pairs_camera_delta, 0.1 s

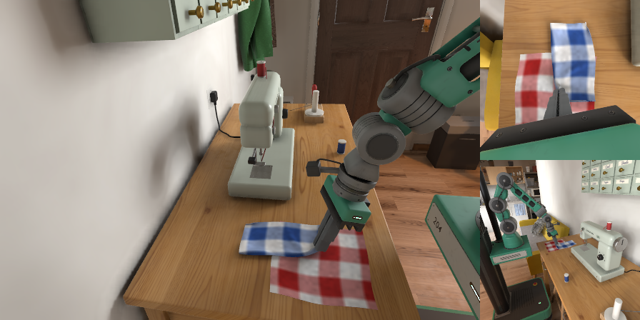R 176 181 600, -22 84 50, -5 -52 85, 2. Camera 511, -6 -85 -52

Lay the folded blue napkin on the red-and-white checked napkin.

position x=+38 y=+18 z=-29 rotation rx=+0.5 ry=+9.4 rz=-0.1 grip=-1
